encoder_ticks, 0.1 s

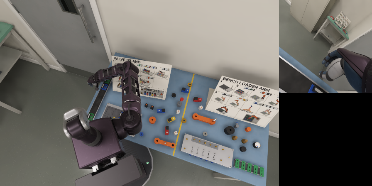R joints 82 23 -124 78 68 -17 29, 551 -23 919, 0 0 -100, 68 74 0, 20, tips 12 23 104, 20 56 105, 5 56 105, -9 34 56, -18 33 50. Torso joints 802. Base. Camera -136 -143 2076, 39 -13 -91, -39 -92 -3
2985,2307,634,2939,2820,1855,2383,20,12,23,104,20,56,105,5,56,105,-9,34,56,-18,33,50,802,0,0,2048

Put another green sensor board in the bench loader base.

2976,2294,629,2894,2907,1871,2296,20,12,23,104,20,55,105,5,55,105,-9,34,56,-17,33,49,801,0,0,2048
